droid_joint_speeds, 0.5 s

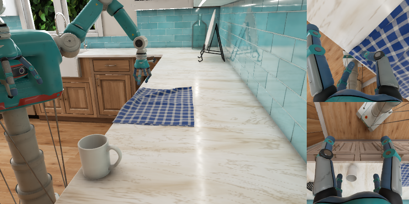R joints 106 28 -70 84 107 -97 -10, 418 1 233, 0 0 -100, 0 100 0, 126, tips 0 -73 123, 72 0 123, 0 72 123, -72 0 123. L joints 29 141 -93 116 -47 36 3, 86 643 55, 0 -1 -100, 71 70 -1, 28, tips 0 21 123, 96 0 109, 0 -21 123, -93 0 112. Torso joints 478. Camera 1141 -23 401, -77 53 -36, 58 81 -3

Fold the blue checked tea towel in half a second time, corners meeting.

[0.00, 0.00, 0.00, 0.00, 0.00, 0.00, 0.00, 0.00, 0.000, 0.000, 0.000, 0.000, 0.000, 0.000, 0.000, 0.000, 0.000, 0.000, 0.000, 0.000, -0.06, -0.18, -0.09, -0.02, -0.05, -0.21, 0.03, 0.78, 0.000, 0.000, 0.000, 0.000, 0.000, 0.000, 0.000, 0.000, 0.000, 0.000, 0.000, 0.000, 0.000]
